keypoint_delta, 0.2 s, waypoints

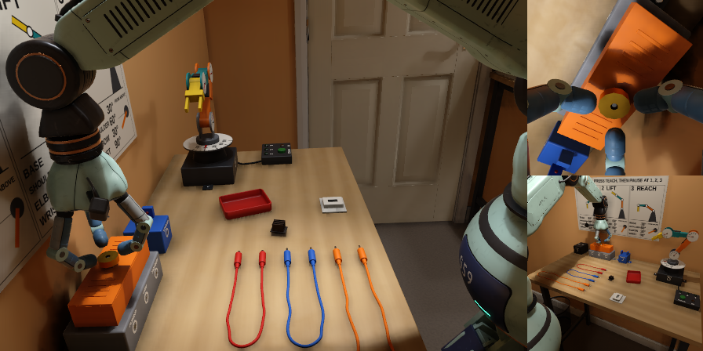R -236 325 453, 0 100 0, -100 0 -2, 34, tips 0 -25 132, 22 13 133, -22 12 133. Base. Camera 433, -3 43 90, 100 6 0

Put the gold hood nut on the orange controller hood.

R500498500504499501495499499t500500500i500500500m500500500 B500500500
